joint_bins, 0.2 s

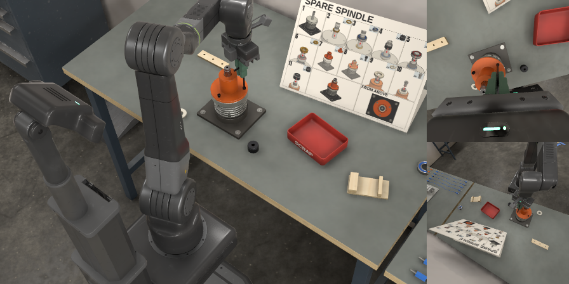R joints -21 19 87 0 74 -146, 482 89 192, 0 0 -100, -23 -97 0, 4. Torso joints 421. Base. Camera -405 -671 1349, 43 45 -78, 64 -77 -9

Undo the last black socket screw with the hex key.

128 128 128 128 128 81 0 128 128 128 128
